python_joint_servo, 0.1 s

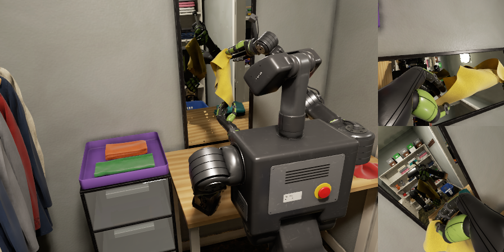R joints 90 12 -35 91 27 -91 110, 606 -35 1371, 61 72 -34, 76 -65 0, 0, tips 15 44 122, 21 57 125, 4 56 124, -12 52 121, -28 54 109. L joints 35 -4 -44 82 86 47 31, 598 -36 1135, 55 -50 67, -67 -74 0, 23, tips 15 -29 123, 21 -66 125, 4 -68 125, -12 -68 122, -27 -70 109. Torso joints 408. Base. Camera -597 386 1580, 90 -17 -40, -21 -98 -6
right.servo_j([1.579, 0.202, -0.613, 1.584, 0.480, -1.596, 1.925])
right.gripper.move(0.000)
right.move_thumb(0.015, 0.044, 0.122)
right.move_index(0.021, 0.057, 0.125)
right.move_middle(0.004, 0.056, 0.124)
right.move_ring(-0.012, 0.052, 0.121)
right.move_little(-0.028, 0.054, 0.109)
left.servo_j([0.604, -0.073, -0.772, 1.438, 1.493, 0.827, 0.540])
left.gripper.move(0.023)
left.move_thumb(0.015, -0.029, 0.123)
left.move_index(0.021, -0.066, 0.125)
left.move_middle(0.004, -0.068, 0.125)
left.move_ring(-0.012, -0.068, 0.122)
left.move_little(-0.027, -0.070, 0.109)
torso.move(0.408)
base.move(0.000, 0.000, 0.000)

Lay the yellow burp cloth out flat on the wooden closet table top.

right.move_thumb(0.017, 0.053, 0.119)
right.move_index(0.020, 0.049, 0.122)
right.move_middle(0.005, 0.054, 0.123)
left.gripper.move(0.019)
left.move_thumb(0.015, -0.031, 0.125)
left.move_index(0.021, -0.064, 0.125)
left.move_middle(0.004, -0.064, 0.125)
left.move_ring(-0.012, -0.064, 0.122)
left.move_little(-0.028, -0.066, 0.109)
